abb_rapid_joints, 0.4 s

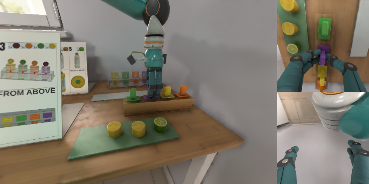R joints 160 -4 49 135 22 103 -7, 132 -310 431, 20 -9 -97, 44 90 1, 126, tips 0 -75 146, 12 74 147, -12 74 147. L joints 120 90 -113 129 -89 63 121, 388 287 77, 0 0 -100, 49 87 0, 9, tips 0 13 144, 12 -13 146, -12 -13 146. Torso joints 413. Base. Head 52 24. Camera 157 72 217, 57 72 -41, 78 -62 0
T_ROB_R: MoveAbsJ [160.4,-4.1,48.6,135.5,22.3,102.5,-6.7], vmax, fine, tool0;
T_ROB_R: g_MoveTo 126.1;
T_ROB_R: Set_thumb [0.0,-74.9,145.6];
T_ROB_R: Set_index [11.5,73.7,146.7];
T_ROB_R: Set_middle [-11.5,73.7,146.7];
T_ROB_L: MoveAbsJ [120.1,89.9,-112.6,129.2,-89.5,62.8,121.0], vmax, fine, tool0;
T_ROB_L: g_MoveTo 9.1;
T_ROB_L: Set_thumb [0.0,13.1,144.4];
T_ROB_L: Set_index [11.5,-12.8,145.9];
T_ROB_L: Set_middle [-11.5,-13.5,145.9];
Set_torso [413.0];
Set_base [0.0,0.0,0.0];
Set_head [51.6,24.0];

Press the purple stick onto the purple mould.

T_ROB_R: Set_index [11.5,73.6,146.8];
T_ROB_R: Set_middle [-11.5,73.6,146.8];
T_ROB_L: MoveAbsJ [124.2,92.8,-109.1,129.3,-83.6,68.6,118.1], vmax, fine, tool0;
T_ROB_L: g_MoveTo 0.0;
T_ROB_L: Set_thumb [0.0,-5.3,135.8];
T_ROB_L: Set_index [11.5,2.9,140.0];
T_ROB_L: Set_middle [-11.5,2.1,140.0];
Set_base [0.1,0.0,0.0];
